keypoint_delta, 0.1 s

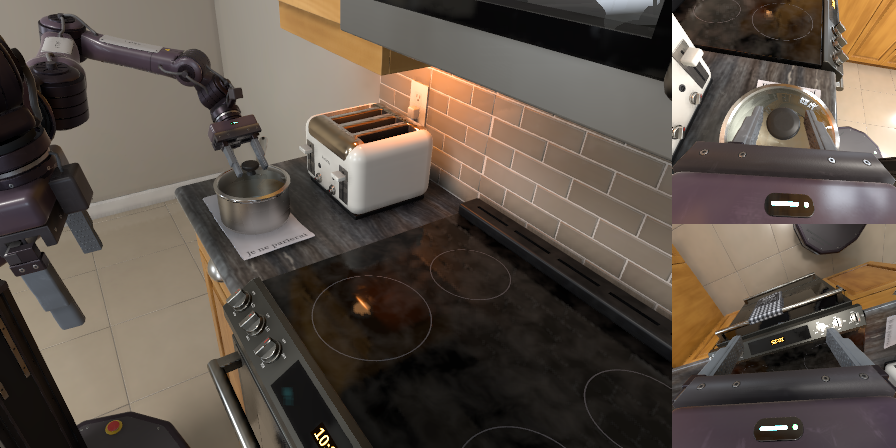R -263 321 387, 14 99 4, -25 0 97, 110. L -197 520 1010, 44 62 -65, -83 0 -56, 54. Camera 646, 0 56 83, 100 0 0

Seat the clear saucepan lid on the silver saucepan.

R500500500500500500500500500 L498493503485500489517500511
